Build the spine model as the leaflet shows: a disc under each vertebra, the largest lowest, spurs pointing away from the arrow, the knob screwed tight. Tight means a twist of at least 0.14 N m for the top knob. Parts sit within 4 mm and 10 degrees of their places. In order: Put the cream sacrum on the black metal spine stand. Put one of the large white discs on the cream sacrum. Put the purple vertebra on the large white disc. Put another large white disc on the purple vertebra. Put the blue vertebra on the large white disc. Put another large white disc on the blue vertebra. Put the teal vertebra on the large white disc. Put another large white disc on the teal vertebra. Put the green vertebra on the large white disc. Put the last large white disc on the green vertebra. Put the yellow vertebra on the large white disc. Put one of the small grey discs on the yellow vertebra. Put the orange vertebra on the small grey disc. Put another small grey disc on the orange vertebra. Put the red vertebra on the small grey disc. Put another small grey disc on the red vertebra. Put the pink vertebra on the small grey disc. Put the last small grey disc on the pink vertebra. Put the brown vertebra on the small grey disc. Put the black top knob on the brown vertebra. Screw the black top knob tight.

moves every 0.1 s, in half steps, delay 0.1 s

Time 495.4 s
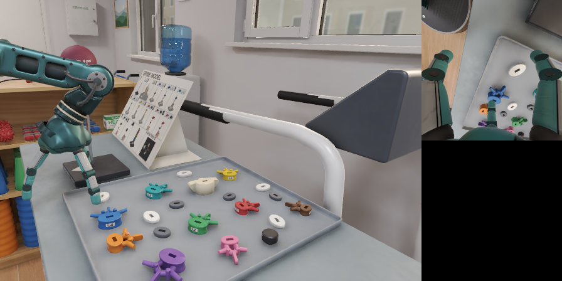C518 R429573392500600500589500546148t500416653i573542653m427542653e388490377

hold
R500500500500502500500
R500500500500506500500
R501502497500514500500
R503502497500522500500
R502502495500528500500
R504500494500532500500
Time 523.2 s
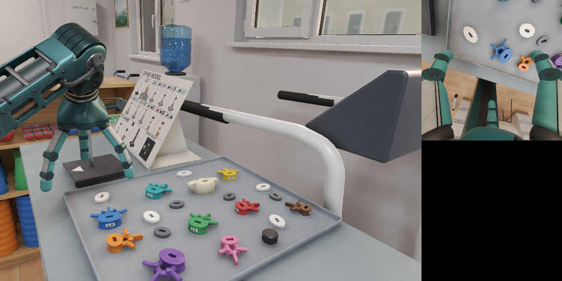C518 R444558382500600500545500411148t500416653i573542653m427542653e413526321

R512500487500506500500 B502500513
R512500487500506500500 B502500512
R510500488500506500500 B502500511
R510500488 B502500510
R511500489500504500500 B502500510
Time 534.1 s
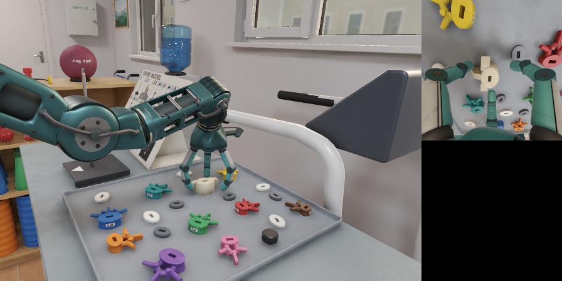C518 R504579418500600500502500400077t500453652i541523652m459524653e455528357

R500510500
R500508500
hold
hold
R500500500
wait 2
Rt500505500i496498500m505497500
hold
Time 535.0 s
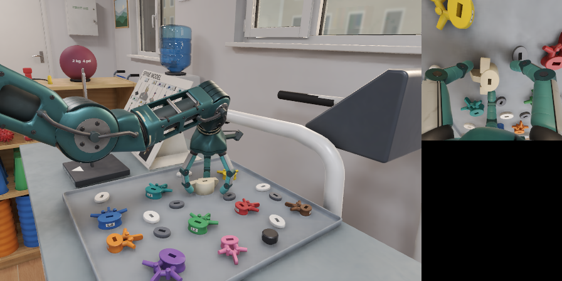C518 R504581418500600500502500400077t500453652i541523652m459524653e455529357

Rt500505500i496498500
Rt500505500i496498500m505497499
Rt500505500i496498500m505497500
Rt500505500i496498500m505497500
Rt500505500i496498500m504498500
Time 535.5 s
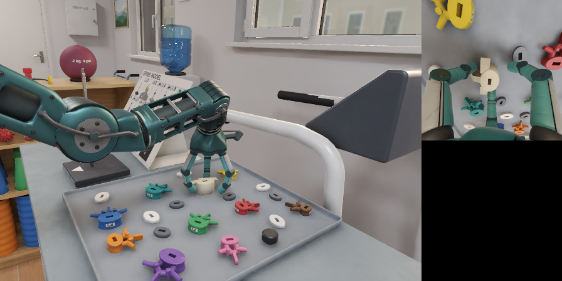C518 R504581418500600500502500400063t500460652i535520652m466520652e455529357

Rt500505500i496498500m505497500
Rt500505500i496498500m505497500
Rt500505500i496498500
Rt500505500i496498500m505497500
Rt500505500i496498500m501500500
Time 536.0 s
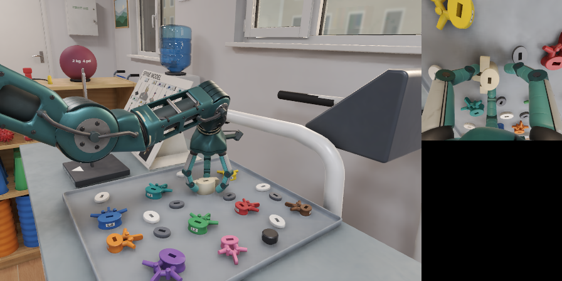C518 R504581418500600500502500400050t500468653i530517652m472516653e455529357

Rt500500499i496498500
Rt500499499i496498500
Ri496498500
Ri496498500
Ri496498500
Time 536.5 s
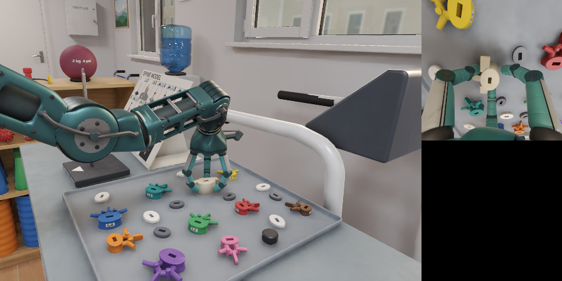C518 R504581418500600500502500400045t500468652i525514652m472516653e455529357

Ri496498500
Ri496498500
Ri496498500
Ri496498500
Rt500503499i497498498m505497498
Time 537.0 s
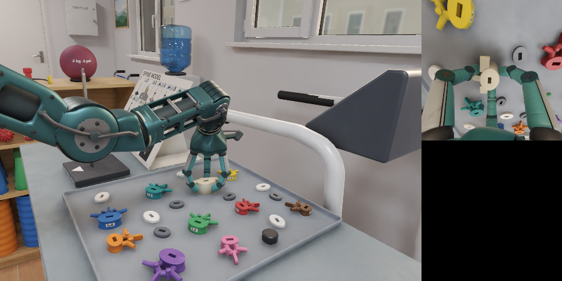C518 R504581418500600500502500400042t500467652i520511653m472516653e455529357

Rt500508498i491495496m512493496
Rt500513496i486492492m517490493
Rt500513496i485491492m517490493
R500496500
R500488500e500488500
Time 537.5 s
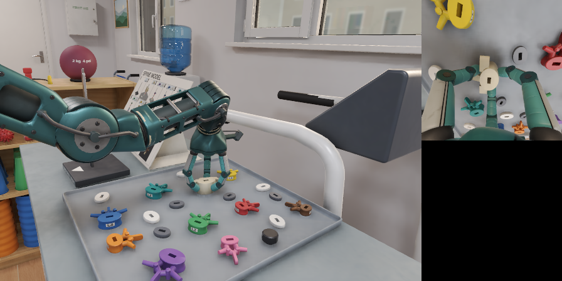C518 R504581418500600500502500400038t500469652i518510652m474515652e455529357

R500476500e500474500
R500466500e500462500
R499456498e500458500
R500446500e501454502
R500444500e501454502
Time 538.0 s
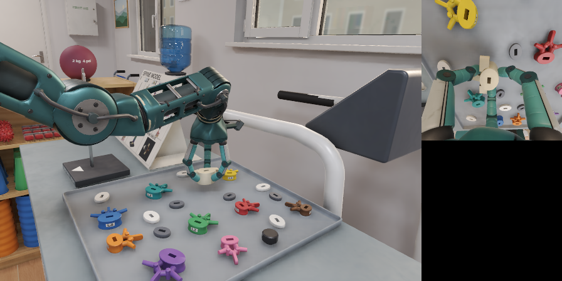C518 R504572418500600500502500400037t500469652i518510652m474515652e455522357

R500450500e501454502
R499452498e500456500
R500454500e500456500
R500458500e500456500
R500456500e501454502
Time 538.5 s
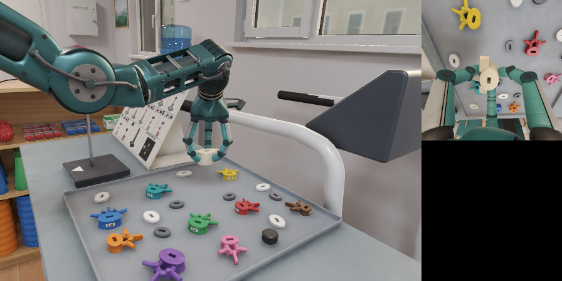C518 R504559418500600500502500400037t500469652i518510652m474515652e455510357

R500454500e500454500
R500454500e500456500
R500458500e500458500
R499458498e500458500
R500456500e500456500
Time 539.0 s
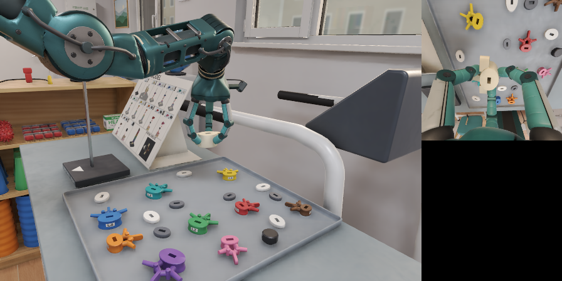C518 R504548418500600500502500400037t500469652i518510652m474515652e455498357

R500456500e500456500
R500456500e501456502
R500460500e500458500
R500468500i487491493m515490494e500460500
R499480498i487491493m515490494e500470500
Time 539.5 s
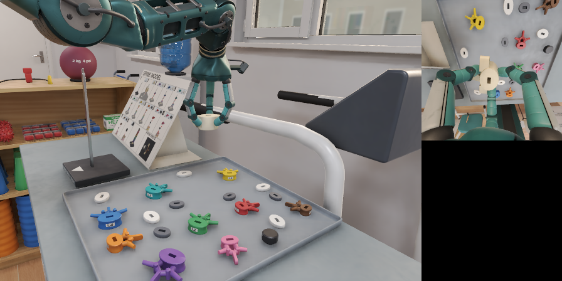C518 R504537418500600500502500400037t500469652i518510652m474515652e455487357

Ri487491493m515490494e500488500
R500500500i487491493m515490494
Ri487491493m515490494
Rt500512496i487491493m515490494
Ri487490493m515490494
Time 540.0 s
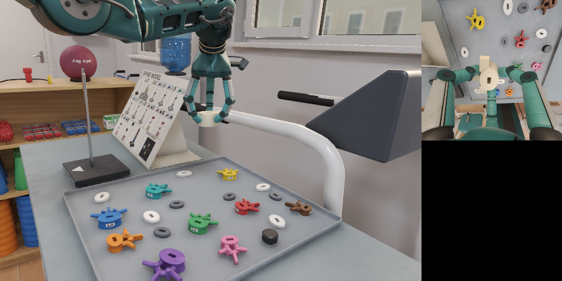C518 R504536418500600500502500400037t500469652i518510652m474515652e455483356

R500498500500498500500i487490493m515490494
R497498499499494498500i487490493m515490494
R496498500497486499500i487490493m515490494
R492500501497476497500i487490493m515489494
R490500502496466495500i487490493m515489494
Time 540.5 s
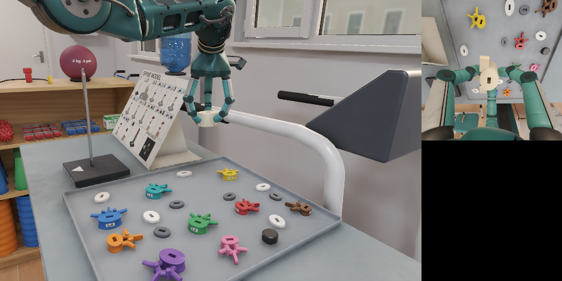C518 R504535418501600499509499400037t500469652i518510652m474515652e455483357

R488500502498462494500i487490493m515489493
R489498504499460496500i487490493m515489493
R489498504499462496500t500513495i487490493m515489493
R488496507500462496500i487490493m515489493
R488498507502462495500i487490493m515489493
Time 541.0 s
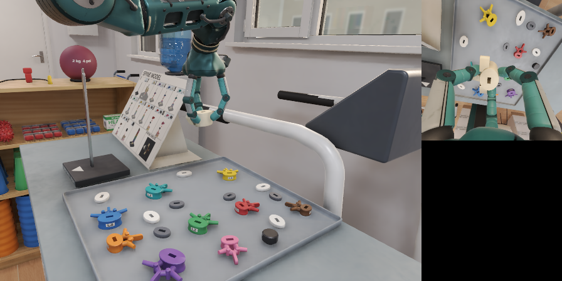C518 R501536419506600499542496409037t500469652i518510652m474515652e456479359

R488498509502462495500i487490493m515489494
R488498509502462495500i487490493m515489493
R488496509502462495500i487490493m515489493
R488496509502462495500i487490493m515489493
R489496511502462493500i487490493m515489493
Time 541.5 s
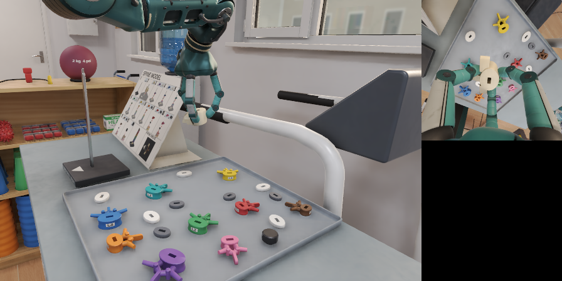C518 R498535421511599504571495430037t500470652i518510652m474515652e456477361

R488498513503462492500i487490493m515489493
R488498513504462494500i487490493m515489493
R487498511504462494500i487490493m515489493
R487498511502462493500i487490493m515489493
R487500511501462491500i487490493m515489493
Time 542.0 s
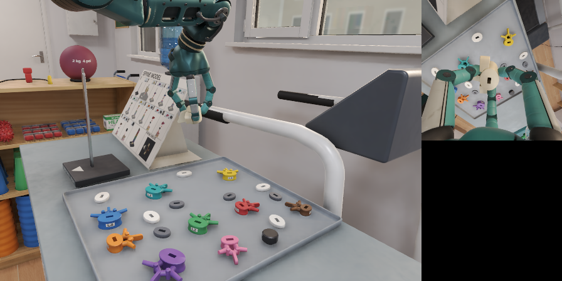C518 R495535425515598512590492458037t500470652i518510652m474515652e456474364

R487498511503462490500i487490493m515489493
R487500511502464493500i487490493m515489493
R487500511502464493500i487490493m515489493
R487500511501462491500i487490493m515489493
R486502509500462489500i487490493m515489493
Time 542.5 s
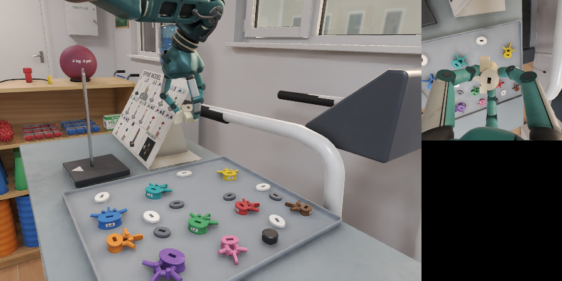C518 R492535428517597519598484491037t500470652i518510652m474515652e455471367

R486500509500462489500i488490493m515489493
R488500509498462490500i488490493m515489493
R488500509496464491500i488490493m514489493
R488498507496464491500i488489493m514489493
R488500507498464490500i488489493m514489493
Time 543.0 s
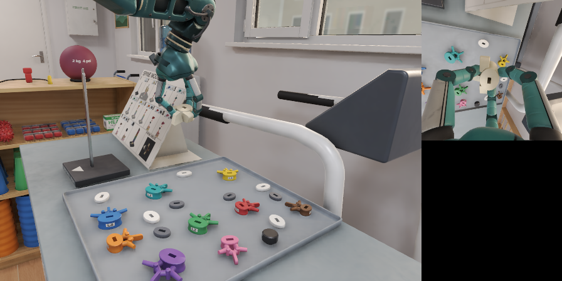C518 R489535431518595524594476525037t500470652i518510652m474515652e453468371

R489500506498462488500i488489493m514489494
R489500506496462489500i488489493m514489494
R489500506494464489500i488489493m514489494
R489498506494464489500i488489493m514489493
R489498506494464489500i488489493m514489493
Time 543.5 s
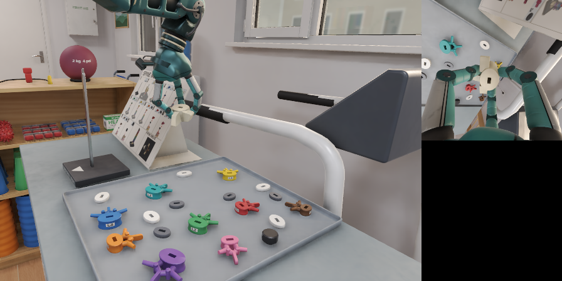C518 R486535433519594527577469556037t500470652i518510652m474515652e450466374

R489498506494464489500i488489493m514489493
R489496506494464489500i488489493m514489494
R489494506491464488500i488489493m514489494
R491496505491464488500i488489493m514489494
R491494505492464490500i488489493m514489493
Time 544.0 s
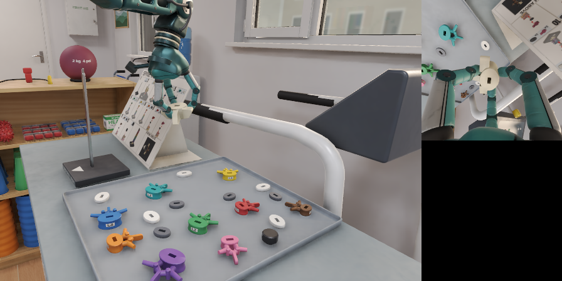C518 R483535434519594528551467580037t500470652i518510652m474515652e446464377

R491494504492464490500i488489493m514489493
R491492505490464491500i488489493m514489494
R491492504490464491500i488489493m514489494
R491488505490464491500i488489493m514489494
R489492504490464491500i488489493m514489494
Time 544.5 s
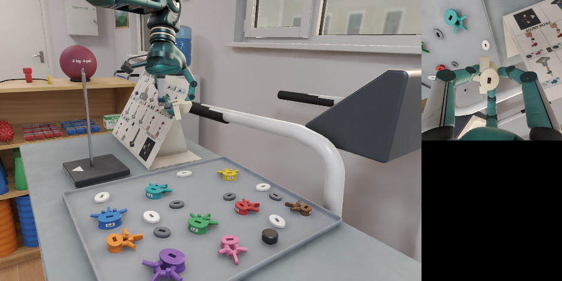C518 R481533436517595526518471594037t500470652i518510652m474515652e442463380

R489486506490462491500i488489493m514489494
R491490504488464492500i488489493m514489493
R489488506489464493500i488489493m514489493
R489486506489464493500i488489493m514489494
R488484507489464493500i488489493m514489494
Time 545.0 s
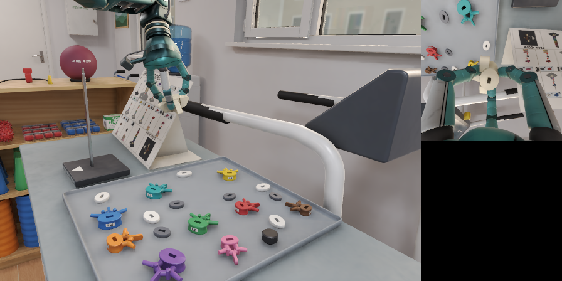C518 R478530437515596523484480597037t500470652i518510652m474515652e438464382

R488482507489464493500i488489493m514489494
R487480505487464494500i488489493m514489494
R485480506487464494500i488489493m514489494
R483478506488464496500i488489493m514489494
R482478505489464498500i488489493m514489494
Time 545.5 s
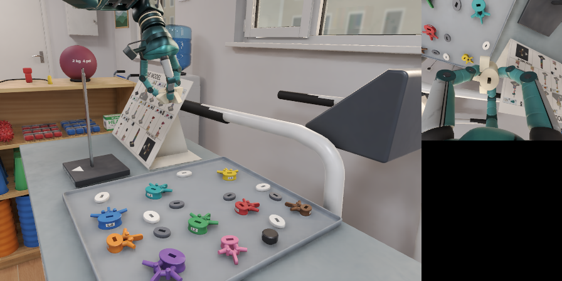C518 R475525439513598517452492587037t500470652i518510652m474515652e433466383

R482476505489462500500i488489493m514489494
R481476505489462500500i488489493m514489493
R478476504489464500500i488489493m514489493
R475474503489464500500i488489493m514489493
R475474501490462502500i488489493m514489494
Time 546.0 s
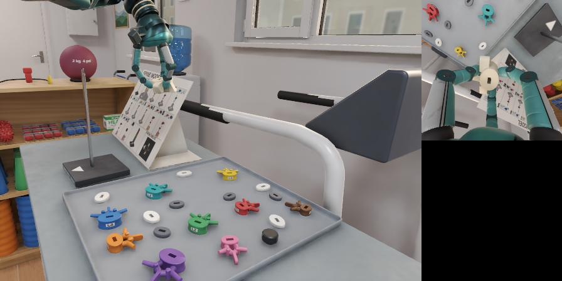C518 R469519440509599510425500567037t500470652i518510652m474515652e429469384

R474474499493462503500i488489493m514489494
R473474497493462505500i488489493m514489494
R473472497493462505500i488489493m514489494
R474474495493462505500i488489493m514489494
R474474493495462504500i488489493m514489493
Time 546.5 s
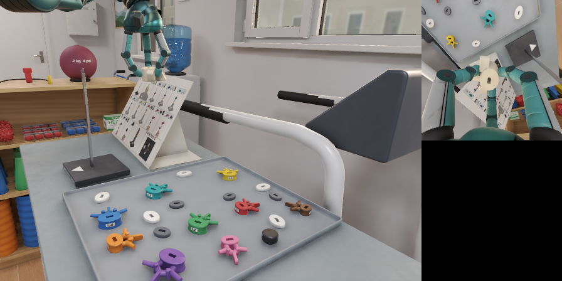C518 R462512439503600505407501537037t500470652i518510652m474515652e425474383

R475474490495462504500i488489493m514489493
R474476488494462502500i488489493m514489493
R478476487496462501500i488489493m514489494
R479476484496460501500i488489493m514489494
R481474484498462501500i488489493m514489494
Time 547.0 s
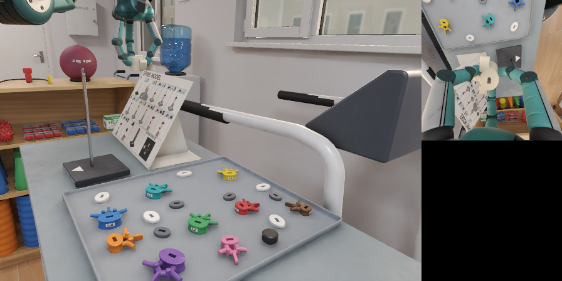C518 R456506436500600502400500502037t500470652i518510652m474515652e422479380

R483476483497466499500i488489493m514489494
R486482486497474499500i488489493m514489494
R492490490497484499500i488489493m514489494
R497496497500492500500i488489493m514489494
R500498500i488489493m514489494
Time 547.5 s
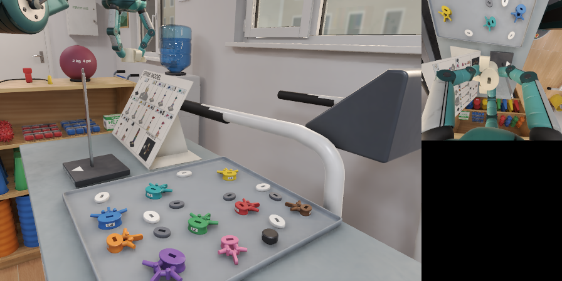C518 R452501433500600500402500478037t500470652i518510652m474515652e421483378

Ri488489493m514489494
Ri488489493m514489494
Ri488489493m514489494
Ri488488493m514489494
Ri488488493m514489494
Ri489488493m514489494
R498500501i489488493m514489494
R493500503i489488493m514489494
R484498508i489488493m514489494
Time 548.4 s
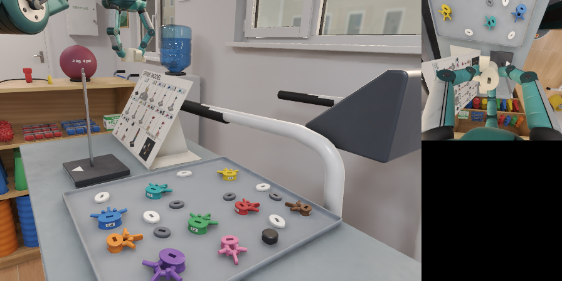C518 R452501433500600500402500478037t500470652i518510652m474515652e421483378

R470498516i489488493m514489494
R455500523i489488493m514489494
R445502530i489488493m513489494
R439502532i489488493m513489494
R439502532i489488493m513489494
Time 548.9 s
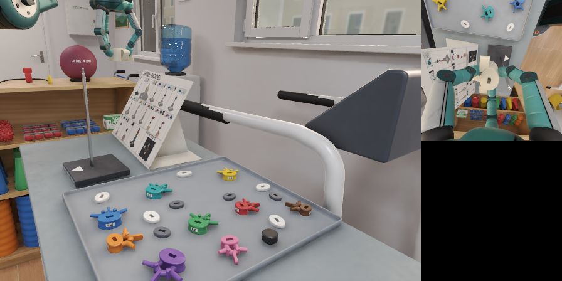C518 R442501439500600500403500478037t500470652i518510652m474515652e416481381

R439502532i489488493m513489494
R439502532i489488493m513489494
R443502530i489488493m513489494
R449500528i489488493m513489494
R455500523i489488493m513489494
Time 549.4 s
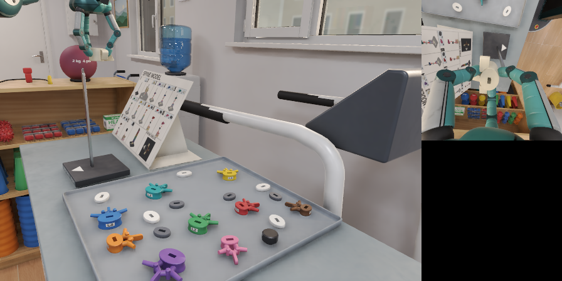C518 R426502447500600500402500478037t500470652i518510652m474515652e406476385

R468500517i489488493m513489494
R484500508i489488493m513489494
R495498504i489488493m513489494
Ri489488493m513489494
Ri489488493m513489494
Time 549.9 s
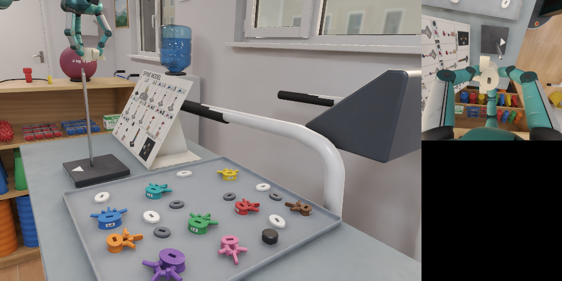C518 R420502451500600500403500478037t500470652i518510652m474515652e402473387

R499500498i489488493m513489494
Ri489488493m513489494
Ri489488493m513489494
Ri489488493m513489494
Ri489488493m513489494
Ri489488493m513489494
Ri489488493m513489494
Ri489488493m513489494
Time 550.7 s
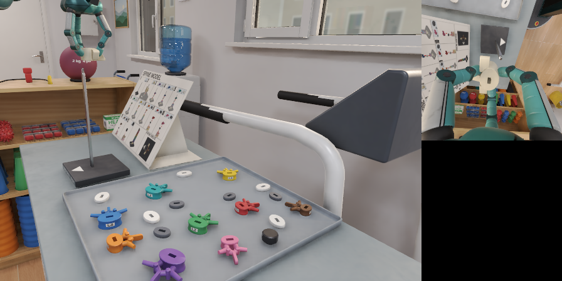C518 R420502450500600500402500478037t500470652i518510652m474515652e402473387

R501500497i489488493m513489494
R502500493i489488493m513489494
R499504485i489488493m513489494
R499506479i489488493m513489494
R497508475i489488493m513489494
R497508475502500499500i489488493m513489494
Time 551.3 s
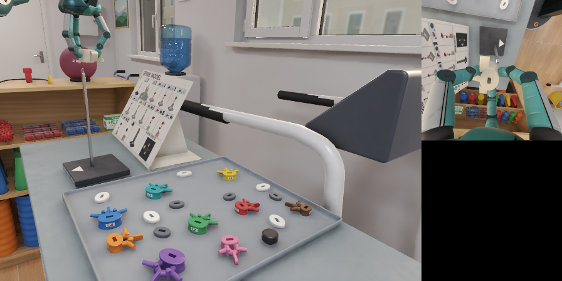C518 R420503447500600500403500478037t500470652i518510652m474515652e402476385

R497508475i489488493m513489494
R499506479i489488493m513489494
R499504487499500498500i489488493m513489494
R500502494i489488493m513489494
Ri489488493m513489494
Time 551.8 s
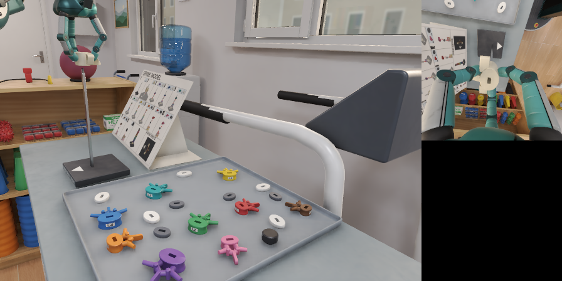C518 R419505442501600501403501478037t500470652i518510652m474515652e402482381

Ri489488493m513489494
Ri489488493m513489494
Ri489488493m513489494
Ri489488493m513489494
Ri489488493m513489494
Ri489488493m513489494
Ri489488493m513489494
Ri489488493m513489494
Ri489488493m513489494
Ri489488493m513489494
R499500498i489488493m513489494
R499502498i489488493m513489494
R499504498i489488493m513489494
Ri489488493m513489494
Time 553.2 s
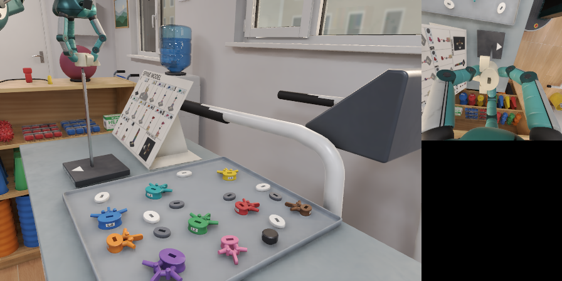C518 R419505442501600501403501478037t500470652i518510652m474515652e402482381

R500502500i489488493m513489494
R500502500i489488493m513489494
R500504500i489488493m513489494
Ri489488493m513489494
R500502500i489488493m513489494
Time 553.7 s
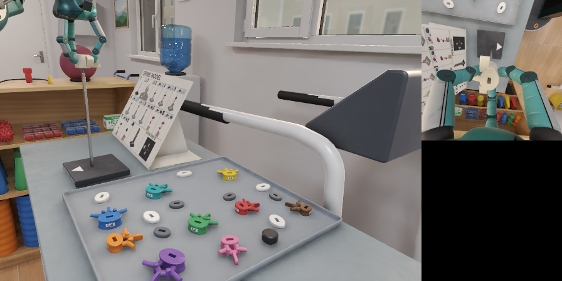C518 R419507442501600501403501478037t500470652i518510652m474515652e402483381

R500502500i489488493m513489494
R500504500i489488493m513489494
Ri489488493m513489494
R499502498i489488493m513489494
R499502498i489488493m513489494
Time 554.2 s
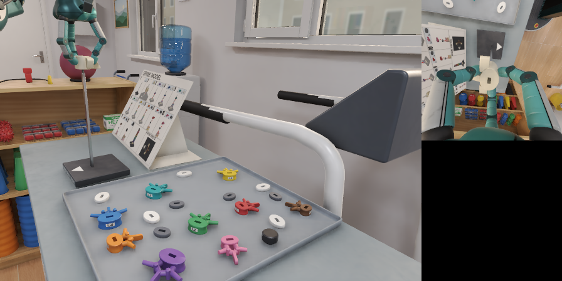C518 R419507442501600501403501478037t500470651i518510652m474515652e402483381

R500502500i489488493m513489494
R500502500i489488493m513489494
R502504499i489488493m513489494
Ri489488493m513489494
R500502500i489488493m513489494
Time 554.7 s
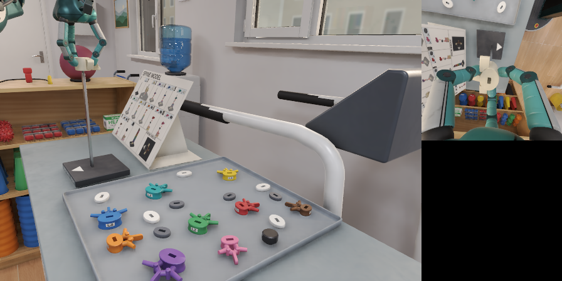C518 R419508442501600501403501478037t500470651i518510652m474515652e402484380

R500502500i489488493m513489494
Ri489488493m513489494
Ri489488493m513489494
Ri489488493m513489494
Ri489488493m513489494
Ri489488493m512489494
Ri489488493m512489494
Ri489488493m512489494
Ri489488493m512489494
Ri489488493m512489494
R500502500i489488493m512489494
R500504500i489488493m512489494
R499506498i489488493m512489494
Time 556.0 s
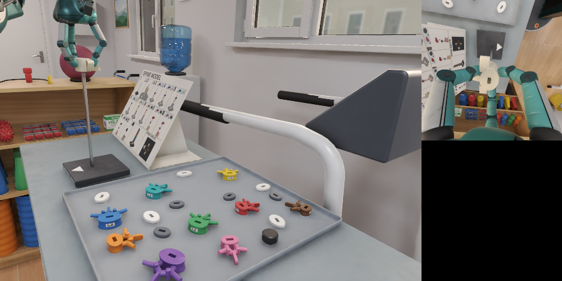C518 R419509442501600501403501478037t500470651i518510652m474515652e402484380

R499506498i489488493m512489494
R500506500i489488493m512489494
R500504500i489488493m512489494
R500504500i489488493m512489494
R500504500i489488493m512489494
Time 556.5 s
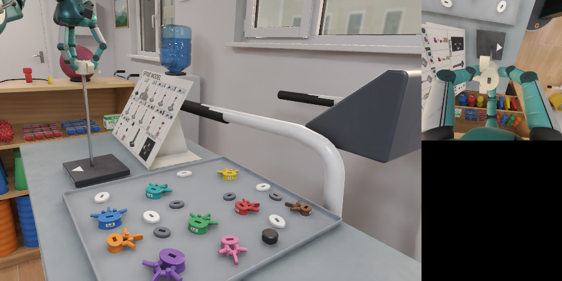C518 R419511442501600501403501478037t500470651i518510652m474515652e401485380

R499506498i489488493m512489494
R501506497i489488493m512489494
R502506499i489488493m512489494
R500504500i489488494m512489495
R500504500i489488494m512489495
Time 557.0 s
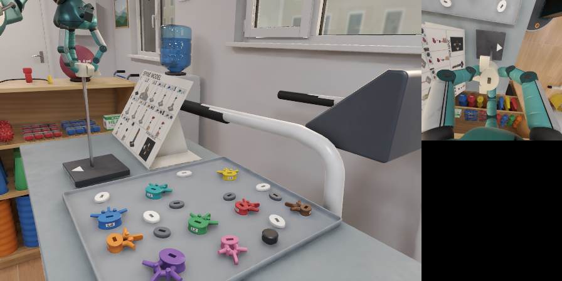C518 R419512442501600501403501478037t500470651i518510652m474515652e402486379

R500504500i489488493m512489495
R502506499i489488493m512489495
R502506499i489488493m512489494
R500508500i489488493m512489494
R500508500i489488493m512489494
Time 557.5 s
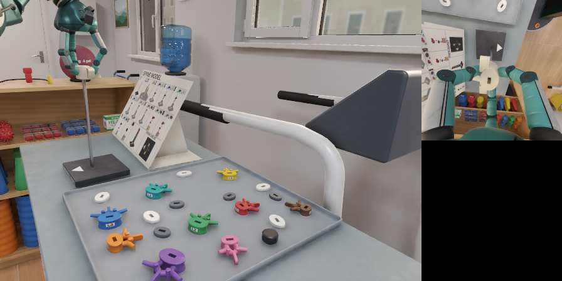C518 R419514442501600501403501478037t500470651i518510652m474515652e402486379

R500508500i489488493m512489495
R500508500i489488493m512489495
R500510500i489488493m512489495
R500510500i489488493m512489495
R500508500i489488493m512489494
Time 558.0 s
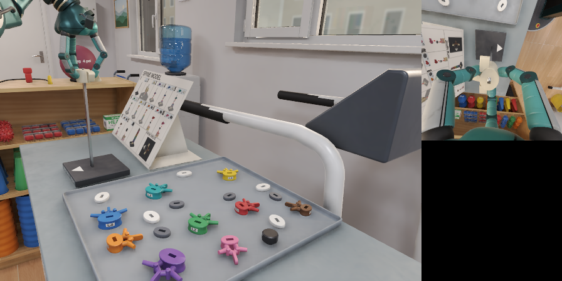C518 R419516442501600501403501478037t500470651i518510652m474515652e402487378

R500508500i489488493m512489494
Ri489488493m512489494
Ri489488493m512489495
Ri489488493m512489495
Ri489488493m512489495
Ri489488493m512489495
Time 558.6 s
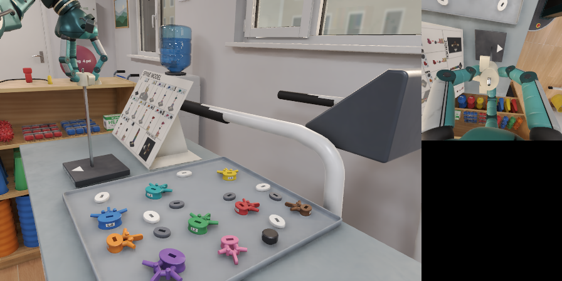C518 R419518442501600501403501478037t500470651i518510652m474515652e402488377

Ri489488493m512489495
Ri489488493m512489495
Ri489488493m512489494
R502500499i489488493m512489494
R502504499i489488493m512489494
R502508499i489488493m512489495
R500512500i489488493m512489495
R500512500i489488493m512489495
R500512500i489488493m512489495
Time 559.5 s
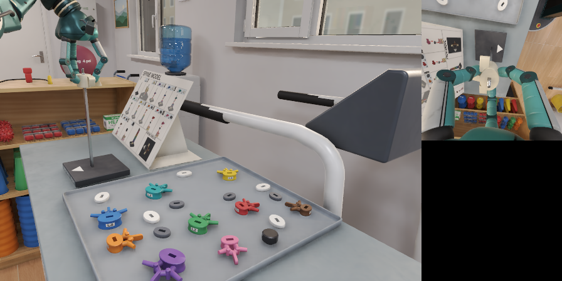C518 R419519442501600501403501478037t500470651i518510652m474515652e402488377

R500512500i489488493m512489495
R502512499i489488493m512489494
R502512499i489488493m512489494
R500512500i490488493m512489494
R500512500i489487493m512489495
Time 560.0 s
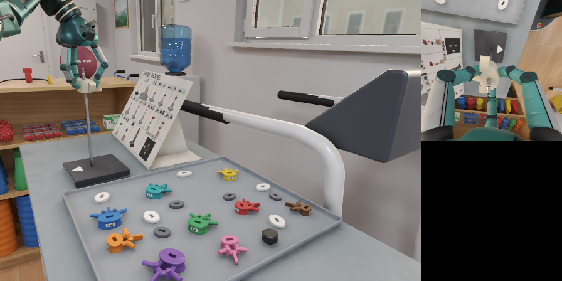C518 R419523442501600501403501478037t500470651i518510652m474515652e402489376

R500510500i490487493m512489495
R500510500i490488493m512489495
R500510500i490488493m512489495
R500512500i490488493m512489494
R500512500i490488493m512489494
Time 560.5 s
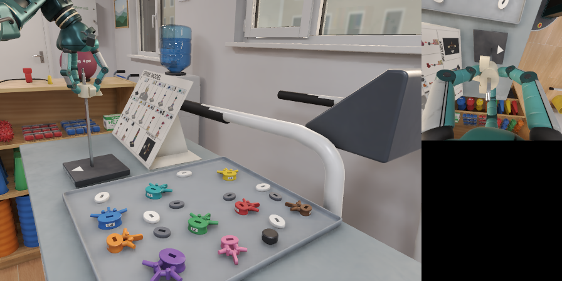C518 R419526442501600501403501478037t500470651i518510652m474515652e402490375

R502512499i490487494m512489495
R502510499i490488494m512490495
R500510500i490487494m512490495
R500512500i489487493m512489494
R500512500i490487493m512489494
